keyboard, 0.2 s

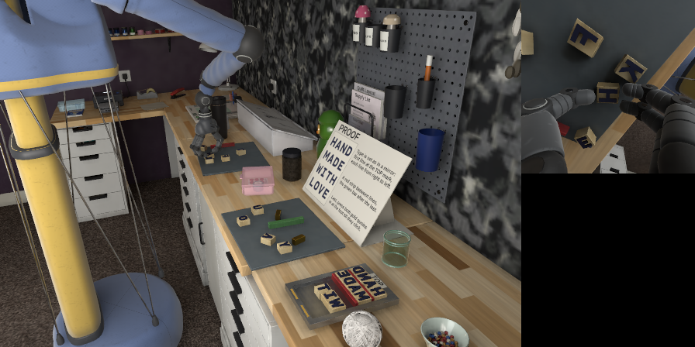R -268 693 1771, 0 100 0, -73 0 -68, 39, tips 0 -31 159, 15 30 160, -15 30 160. Base. Camera 1460, -2 41 91, 100 4 0

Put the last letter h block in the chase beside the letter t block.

> x11 thumb 0 -2 -1 index 0 1 -1 middle 0 2 -1
